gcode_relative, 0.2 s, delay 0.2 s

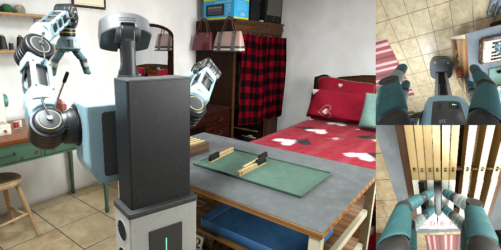R 500 -369 78, 0 -2 -100, -98 -20 0, 14, tips 19 -15 131, 19 15 131, -19 15 131, -19 -14 131. L 475 60 429, 0 0 -100, 0 -100 0, 112, tips 19 66 131, 19 -66 131, -19 -66 131, -19 66 131. Base. Camera -874 406 520, 81 -54 -23, -56 -83 0

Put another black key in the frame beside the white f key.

T1 G91 G1 X-0.1 Y-0.9 Z6.7 A0.0 B0.0 C0.0 S15.0
T1 M100 (middle) 0.0 1.6 0.7
T1 M100 (ring) 0.0 -0.9 0.0
